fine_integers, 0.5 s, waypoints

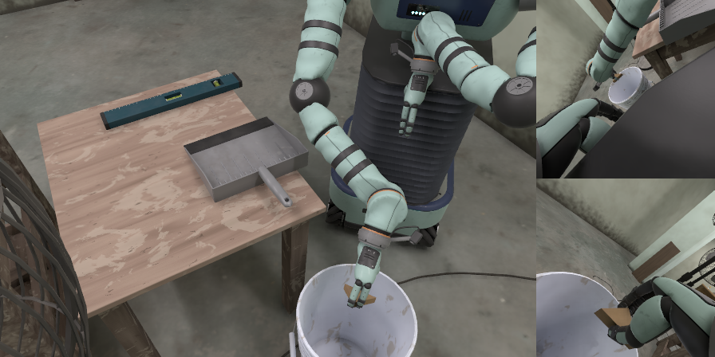R 700 -47 464, 25 -5 -97, 95 -17 26, 24, tips 12 21 104, 18 56 105, 3 59 105. L 277 -20 614, -9 0 -100, -100 0 9, 81, tips 13 10 103, 18 -89 104, 3 -90 105. Camera 1125 -92 1262, -64 -22 -74, -30 95 -3
69998,-4668,46382,22449,18837,2440,2393,1220,2063,10426,1763,5571,10534,294,5860,10524,27669,-1994,61357,21746,-21781,-955,8060,1274,1034,10331,1781,-8904,10426,344,-8953,10525

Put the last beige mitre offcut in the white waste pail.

69985,-4691,46332,22431,18854,2470,2651,1221,1955,10428,1763,5668,10534,296,5956,10524,27689,-2048,61342,21746,-21786,-965,8060,1273,1034,10331,1781,-8904,10426,344,-8953,10525
